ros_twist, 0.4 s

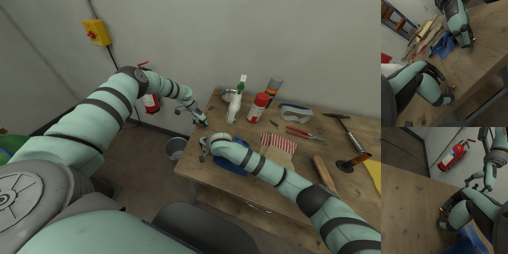R 425 106 151, 1 0 -100, 71 70 0, 0, tips 14 29 91, 15 47 92, 5 36 63. L 550 167 175, 0 0 -100, 3 100 0, 10, tips 15 -23 90, 14 -56 92, 5 -36 62. Base. Head 22 46. Camera 93 31 709, 61 26 -75, 37 -93 -2

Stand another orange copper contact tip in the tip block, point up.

right_twist: {linear: {x: 0.000, y: 0.000, z: 0.002}, angular: {x: 0.00, y: 0.00, z: 0.00}}
right_gripper: {position: 0.000}
right_thumb: {thumb_x: 0.002, thumb_y: 0.004, thumb_z: -0.004}
right_index: {index_x: 0.002, index_y: -0.003, index_z: -0.005}
right_middle: {middle_x: 0.000, middle_y: 0.000, middle_z: -0.007}
left_twist: {linear: {x: 0.002, y: 0.001, z: -0.004}, angular: {x: 0.00, y: 0.00, z: 0.00}}
left_gripper: {position: 0.010}
left_thumb: {thumb_x: 0.000, thumb_y: 0.000, thumb_z: 0.000}
left_index: {index_x: 0.000, index_y: 0.000, index_z: 0.000}
left_middle: {middle_x: 0.000, middle_y: 0.000, middle_z: 0.000}
cmd_vel: {linear: {x: 0.000, y: 0.000}, angular: {z: 0.000}}
head: {pan: 0.00, tilt: 0.00}
